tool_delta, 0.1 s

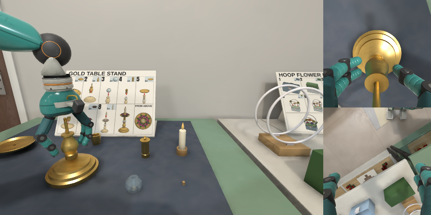R 422 -19 19, 0 100 0, -85 0 52, 126, tips 0 -75 146, 12 74 147, -12 74 147. L -244 202 364, 0 100 0, -57 0 -82, 53, tips 0 35 145, 12 -34 147, -12 -35 146. Base. Camera 294, 0 26 96, 100 0 0

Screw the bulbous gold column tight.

R500500500 L501499499500500442500t500500500i500500500m500500500 B500500500
